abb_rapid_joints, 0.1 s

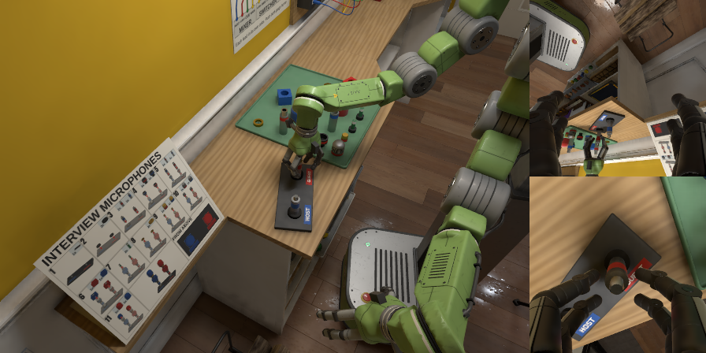R joints -30 5 32 57 142 115 -54, 472 33 75, 0 0 -100, -70 -72 0, 42, tips 18 -29 146, 18 29 147, -18 29 147, -18 -29 147. L joints 69 -7 58 50 134 162 -101, 304 503 181, 26 -43 -87, 85 52 0, 126, tips 18 74 147, 18 -74 147, -18 -74 147, -18 74 147. Torso joints 835. Base. Camera 435 830 946, 12 -64 -76, -98 -20 0
T_ROB_R: MoveAbsJ [-30.3,5.2,32.1,56.7,142.0,115.1,-53.8], vmax, fine, tool0;
T_ROB_R: g_MoveTo 41.9;
T_ROB_R: Set_thumb [18.0,-28.9,146.4];
T_ROB_R: Set_index [18.4,29.0,146.7];
T_ROB_R: Set_middle [-18.4,28.9,146.6];
T_ROB_R: Set_ring [-18.4,-29.1,146.9];
T_ROB_L: MoveAbsJ [69.2,-7.1,58.2,50.0,134.2,162.2,-101.1], vmax, fine, tool0;
T_ROB_L: g_MoveTo 126.1;
T_ROB_L: Set_thumb [18.4,74.0,146.6];
T_ROB_L: Set_index [18.4,-74.1,146.5];
T_ROB_L: Set_middle [-18.4,-74.1,146.5];
T_ROB_L: Set_ring [-18.4,74.1,146.5];
Set_torso [835.0];
Set_base [0.0,0.0,0.0];

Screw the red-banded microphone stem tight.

T_ROB_R: MoveAbsJ [-29.8,2.7,35.3,55.9,142.0,115.1,-78.8], vmax, fine, tool0;
T_ROB_R: g_MoveTo 41.8;
T_ROB_R: Set_thumb [18.1,-28.8,146.4];
T_ROB_R: Set_index [18.4,28.9,147.1];
T_ROB_R: Set_middle [-18.4,28.1,146.6];
T_ROB_R: Set_ring [-18.4,-29.1,146.8];
Set_base [0.1,0.1,0.0];
